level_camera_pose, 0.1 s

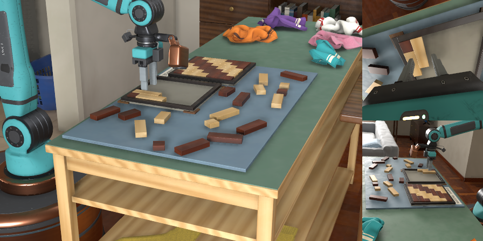R -105 554 1660, 0 100 0, 43 0 90, 45. Camera 612, 0 38 93, 100 1 0
R474638665500600500543500590045

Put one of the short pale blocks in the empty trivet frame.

R485636667500600500557500582045
